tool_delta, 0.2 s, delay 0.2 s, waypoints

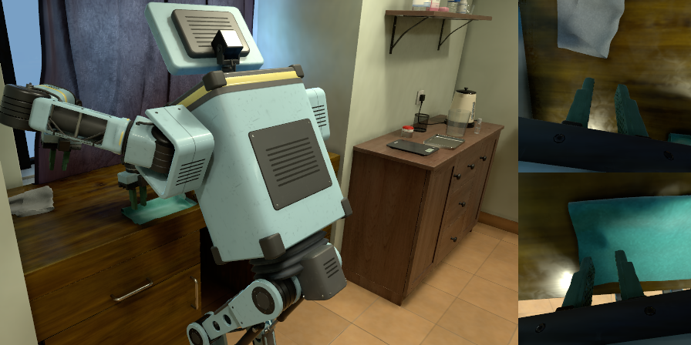R -381 593 1223, 1 100 0, 58 0 82, 26. L -640 473 1238, -28 96 5, 80 21 56, 26. Base. Camera 1399, 1 36 93, 100 -4 0

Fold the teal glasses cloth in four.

R501473508500500516500 L507476500502502482500 B500500500
